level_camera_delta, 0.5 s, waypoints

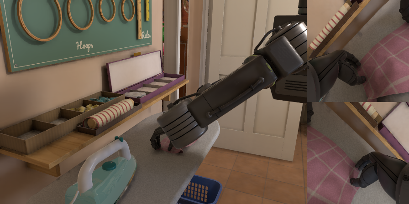R 135 473 1088, -1 100 0, -86 -1 52, 33, tips 12 17 104, 18 62 105, 3 62 105, -11 63 102, -23 64 92. L 40 473 921, -2 100 1, 86 2 -50, 33, tips 12 -17 104, 18 -62 106, 3 -63 106, -11 -63 102, -24 -64 92. Base. Camera 1366, 0 30 95, 100 0 0

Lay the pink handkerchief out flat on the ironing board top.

R495502503500500500471t502521495i500489498m500494498r500493500l500492500 L496502502500500500471t502480495i499511497m500507498r500507500l501507500
